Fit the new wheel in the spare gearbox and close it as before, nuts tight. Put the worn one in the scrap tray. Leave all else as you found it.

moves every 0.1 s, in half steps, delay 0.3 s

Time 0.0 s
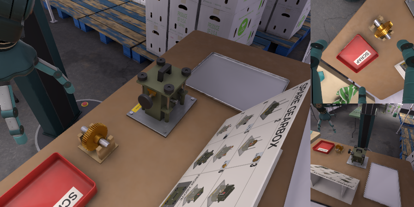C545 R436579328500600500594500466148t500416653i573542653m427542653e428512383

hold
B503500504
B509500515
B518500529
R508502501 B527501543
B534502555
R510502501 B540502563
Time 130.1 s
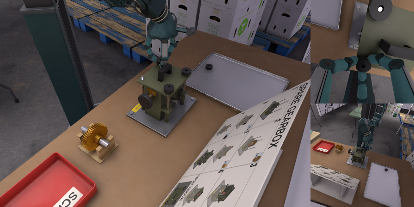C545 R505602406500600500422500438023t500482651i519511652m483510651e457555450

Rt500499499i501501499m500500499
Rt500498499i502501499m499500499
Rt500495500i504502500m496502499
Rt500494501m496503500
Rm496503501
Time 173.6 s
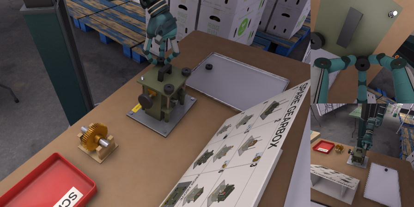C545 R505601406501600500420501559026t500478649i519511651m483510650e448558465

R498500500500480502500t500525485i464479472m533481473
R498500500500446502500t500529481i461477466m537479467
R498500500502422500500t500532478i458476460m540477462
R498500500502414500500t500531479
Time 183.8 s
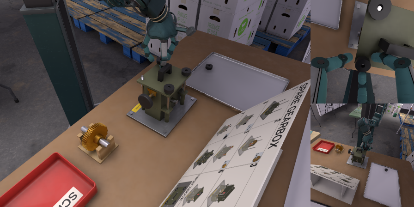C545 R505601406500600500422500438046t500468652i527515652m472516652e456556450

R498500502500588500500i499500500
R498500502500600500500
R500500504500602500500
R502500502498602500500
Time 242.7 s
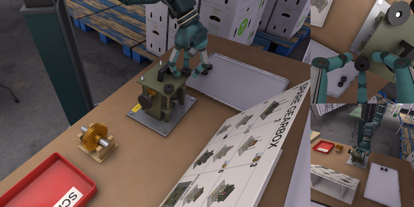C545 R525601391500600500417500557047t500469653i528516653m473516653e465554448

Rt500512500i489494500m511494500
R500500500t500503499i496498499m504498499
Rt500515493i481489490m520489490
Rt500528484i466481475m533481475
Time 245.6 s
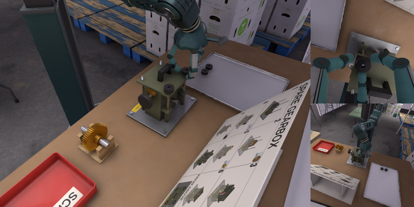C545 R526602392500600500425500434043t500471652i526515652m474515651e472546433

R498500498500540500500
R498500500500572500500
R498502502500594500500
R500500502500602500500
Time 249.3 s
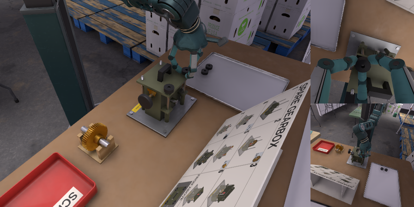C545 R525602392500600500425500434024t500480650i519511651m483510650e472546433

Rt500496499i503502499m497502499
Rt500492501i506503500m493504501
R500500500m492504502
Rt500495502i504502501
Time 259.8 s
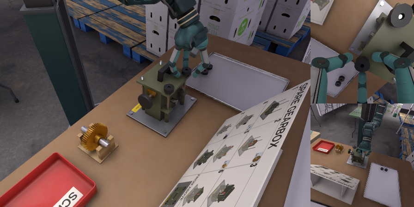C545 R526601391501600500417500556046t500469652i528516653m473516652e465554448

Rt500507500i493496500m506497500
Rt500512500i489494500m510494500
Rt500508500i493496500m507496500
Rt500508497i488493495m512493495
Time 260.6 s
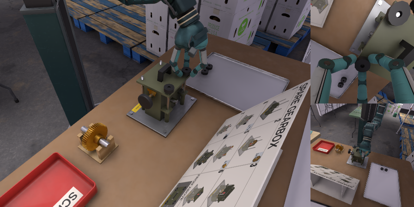C545 R525602391500600500417500556026t500478652i519511652m482510651e465554448

R498498500502416500500t500529481i462478468m534480472
R498498500500412500500t500533478i459476463m538478467
R500498500500412500500t500536475i456474457m541477461
R500496498500414500500
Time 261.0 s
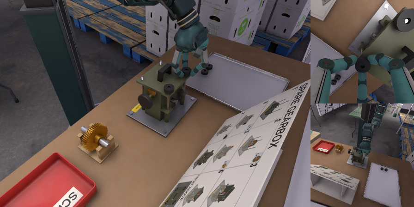C545 R526602392500600500404500528023t500480651i518511651m484509650e465553444

R500496498502412500500t500535475
R500496498502416500500
R500496500502444498500
R502496500502478500500
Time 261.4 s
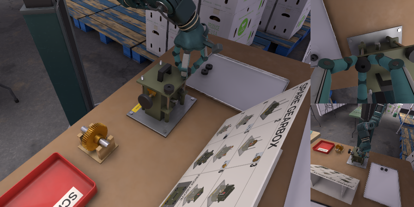C545 R525602392499600499407499463022t500481650i518511651m484509650e470549436

hold
R502496500500500500500t500531479i459476462m538479467
Rt500529482i461477467m535480471
Rt500513494i481489490m517491491
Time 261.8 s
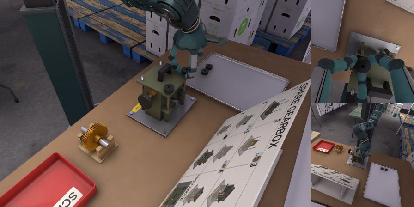C545 R525602392500600500425500434022t500481650i518511651m484509650e472546432

Rt500499500i500500501m501500500
Ri501500500m499500500
Rt500499499i501501499m499500499
Rt500499499i501501499m499500499
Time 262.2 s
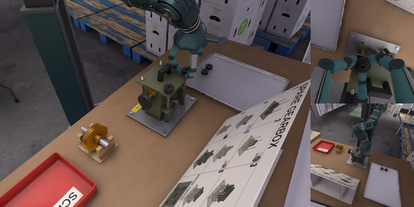C545 R525602392500600500425500434025t500480651i519511652m483510651e472546432

R500500500t500496500i503502500m497502500
Rt500492501i507504500m493504500
Rt500493502i506503501m492505501
Rt500495501m495503501
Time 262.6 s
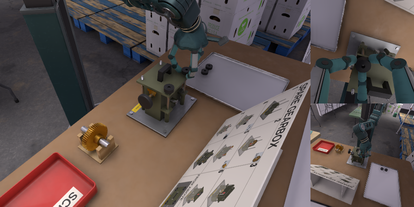C545 R526601392500600500425500434030t500477650i521512652m480512651e472546432

Rt500497501
R500500500500510500500
R500500500500526500500
R498500500500556500500
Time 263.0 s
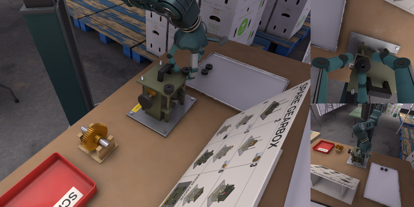C545 R526601392500600500425500434045t500470652i527516653m473516652e472546432

R498500502500586500500
R500500502498602500500
R500500502498604500500
R500500502500604500500
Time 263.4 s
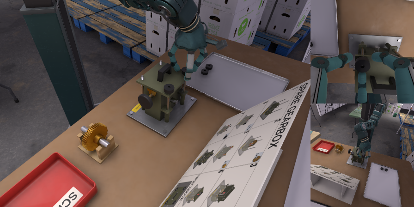C545 R525601391500600501405500470045t500469652i527516653m473516652e468550438

R502502502500602500500
R502500500498568498500
R502500500498526498500
hold
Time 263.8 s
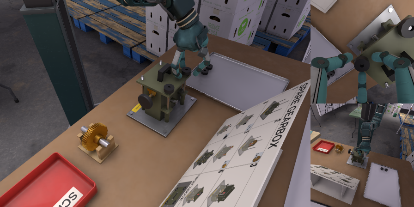C545 R525601392500600501412499547045t500469652i527516653m473516652e465553447

hold
Rt500501501i498499500
R500500502t500507501i493496500m505497501
Rt500512500i489494500m509495501
R500500500t500508499m510494500
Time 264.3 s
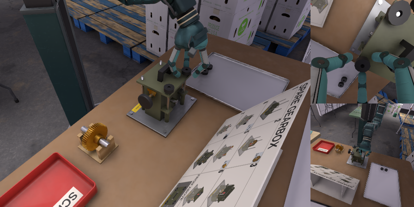C545 R526601391501600500418501557045t500469652i527516653m473516652e465554448

Rt500506500i495497500m505497500
Rt500505498i494496497m505497497
Rt500520490i476486485m522487486
Rt500531481i464479471m534480473
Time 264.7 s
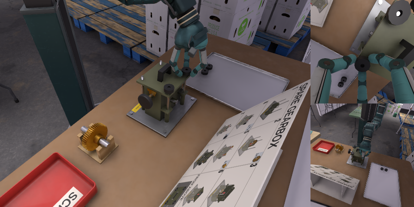C545 R525601392500600500418500557028t500478653i520511653m481511653e465554448

R500500500500498500500t500527484i467481475m530482478
R500498500500470500500t500521489i474485484m523487486
R500498500500436500500i474485483m523486485
R500498500500418500500t500523488i473484482m524486485
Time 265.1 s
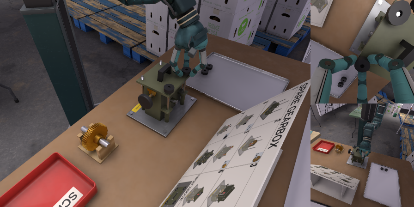C545 R525602392500600500417500556024t500480652i518510652m483510651e465554448

R500498500500414500500t500524487i471483480m526485483
R500498500500412500500t500527484i468481476m529483479
R500498500500412500500t500530482i465479473m532481476
R502498500502414500500t500531481i464478471m533480474
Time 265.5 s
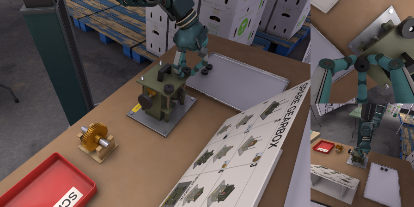C545 R525602391500600500401500512024t500479652i518510652m483510651e466552443

R502498500502416500500t500531480i463478470
R504498502500444500500i464478470
R504498502500478500500t500531481
Rt500532480i463478469m534480472
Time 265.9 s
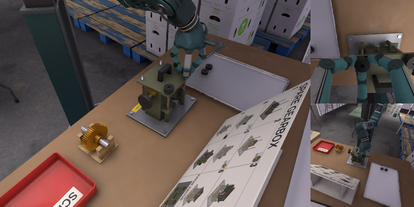C545 R525602391500600500415500448023t500480652i518510652m484510651e471547434

hold
Rt500528484i467480475m531482478
Rt500512495i484491492m514492493
Rt500499500i500500501m500500501
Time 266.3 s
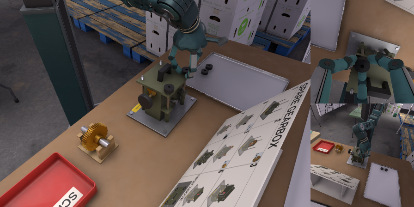C545 R525602391500600500425501433023t500480652i518510652m483510651e472546432

Rt500499500i501500500m499500500
Rt500499499i501501499m499501499
Rt500498500i501501499m499500499
Rt500496500i503502499m498501499
R500500500t500492501i507504500m493504500
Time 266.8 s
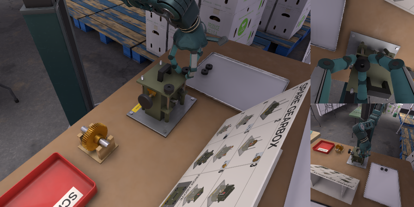C545 R525601391501600501425501433029t500478652i520512653m481511652e472546432

Ri507504500m492505500
Rt500495500i504503500
Rm498501501
hold
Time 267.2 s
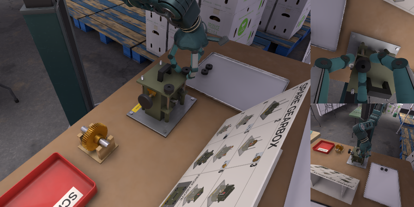C545 R526601392501600500425501434042t500471653i526515652m475515652e472546432

hold
R498500500500512500500
R498500500500526500500
R500500500498556502500
R500500500500586502500
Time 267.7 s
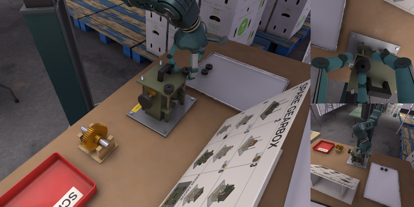C545 R526601391500600500424501435046t500469652i527516652m473516653e472546433

R500500502500600500500
R500500502498604498500
R502500502498604500500
R502500502500602500500
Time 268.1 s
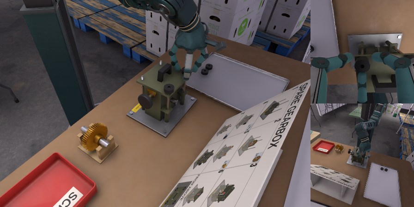C545 R525601391499600501402499479046t500469652i527516652m473516653e467551440

R502500502498568498500
R502498500498526498500
hold
hold
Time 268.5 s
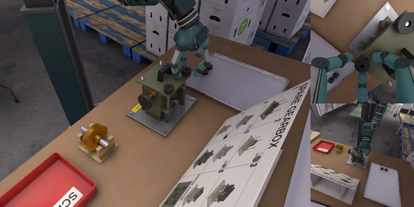C545 R525601391500600501415500552046t500469652i527516652m473516653e465553448

Rt500501500i499500500m502499500
Rt500507500i494497500m507496500
Rt500511500i490494500m511494500
Rt500511500i490494500
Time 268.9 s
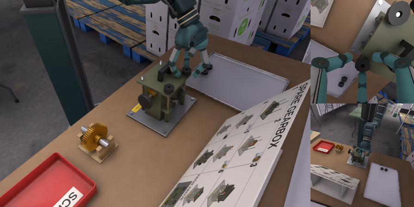C545 R526601391501600500418500557046t500469652i527516652m473516653e465554448

Rt500505500i496498500
Rt500504498i494497497m506497497
Rt500518490i476486485m524486484
Rt500524487i470483480m529483479
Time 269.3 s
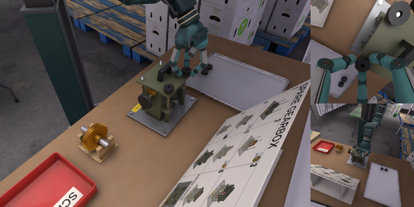C545 R526601391501600500417500556028t500478653i521512653m482511653e465554448

R498500500500498500500
R498500502500472500500t500524487i470482479m530483478
R498500502500436502500
R498500502500416502500t500527484i466481475m534481474
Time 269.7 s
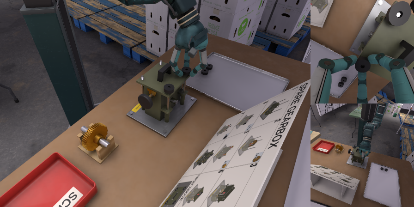C545 R526601391500600500417500556024t500480652i519511652m483510652e465554448

R498500500500412500500t500530481i463479470m537479469
R498500502502412500500t500533478i460477465m540477464
R498500500502414500500m540477463
R498498500502414500500t500533478i460477464m541476462
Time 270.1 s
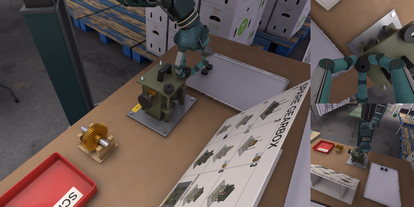C545 R526602391500600500400500503024t500480651i518511651m483510652e466552443

R498498502500416500500t500533477i459477463m542476461
R498498500500442500500t500534477
Ri459476462m542476460
Rt500530481i462478468m539478466
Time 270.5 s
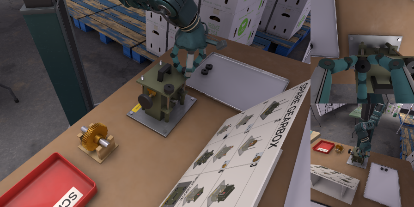C545 R526602391500600500419500442023t500481651i518510651m483510652e471547434

R498498500500500500500t500525485i467481476m534481474
Rt500528483i464480472m537479470
Rt500526485i467481475m534480474
Rt500512495i484491492m516491492
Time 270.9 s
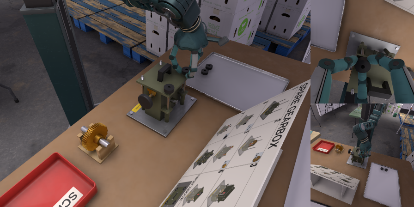C545 R526601391500600500425500434023t500481651i518511651m483510652e472546432

Rt500499500i500500501m500500501
Ri501500500m499500500
Rt500499499i501501499m499501499
Rt500499499i501501499m499501499
Rt500496499i503502499m496502499
Rt500491500i507504500m491505500
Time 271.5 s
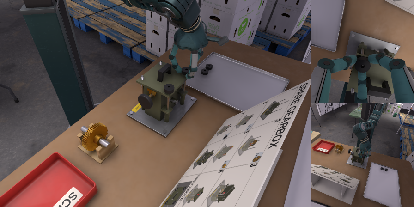C545 R525601391500600500425500434029t500478651i521512652m481511652e472546432

Rt500491502m493504501
Rt500495502i504502501
hold
R502500502500512500500
R500500502500526500500
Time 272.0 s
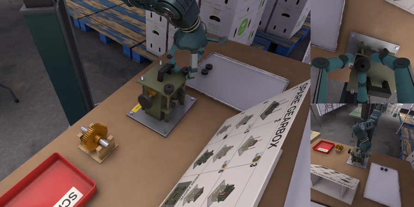C545 R525601391500600500425500434045t500469652i527515652m474515652e472546432

R500500500500556500500
R498500500500586500500
R498498502500600500500
R500500502498604500500
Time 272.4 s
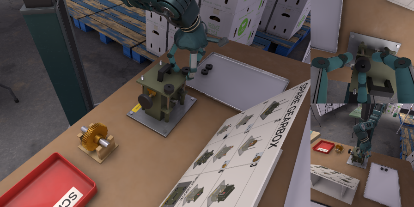C545 R525601391500600500416500446046t500469653i527516652m473515653e470548435

R500500502498606500500
R500500502498602498500
R502500500498568498500
R502500500498526500500
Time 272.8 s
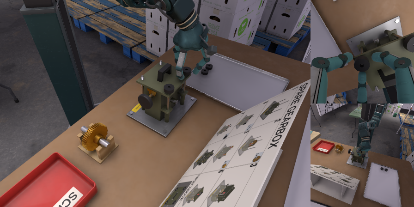C545 R525601392499600501402499519046t500469653i527516652m473515653e465553445

R500500500500506500500
hold
Rt500502500i499499500m502499500
Rt500508500i494497500m507496500
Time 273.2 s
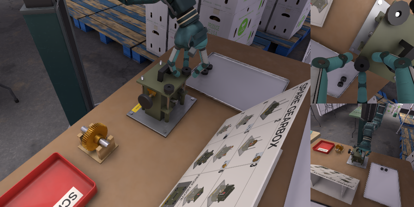C545 R525601392500600500418500557046t500469653i527516652m473515653e465554448

Rt500512500i490494500m511494500
Rt500508500i490494500m505497500
Rt500501500i496498500m505497500
Rt500505498i497498499m504498498
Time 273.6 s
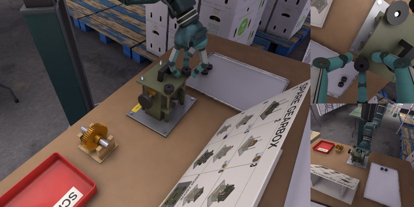C545 R525601392500600500418500557038t500473653i524514652m477513653e465554448

Rt500515493i486492492m516490491
Rt500522490i477487486m524486485
R500500502500496500500t500525488i473485483m527484482
R498500502500470500500t500528484i469482477m531482477
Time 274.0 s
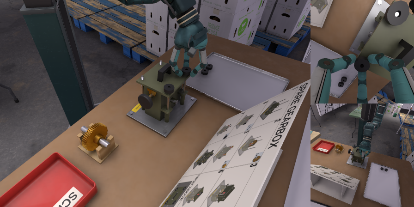C545 R525601391500600500418500557026t500478653i519511652m482510652e465554448

R498500500500436500500m531482477
R498498500500418502500t500530482i466480474m533481474
R498498502500412500500t500530482i465479473m534480473
R498498500502412500500i464479472
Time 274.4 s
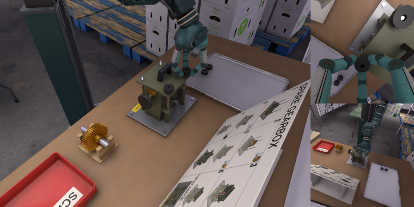C545 R525602392500600500407500536023t500480652i518510652m484509652e465553446

R498498500502412500500t500530482
R500498500500414500500
R500498500500416500500
R500496500502444500500
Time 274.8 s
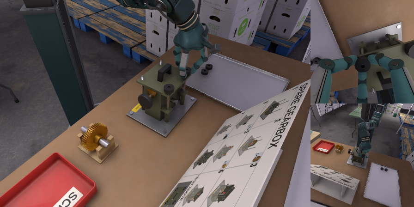C545 R525601392500600500405500470023t500480652i518510652m484509651e468550438

R500496500502478500500
hold
hold
hold
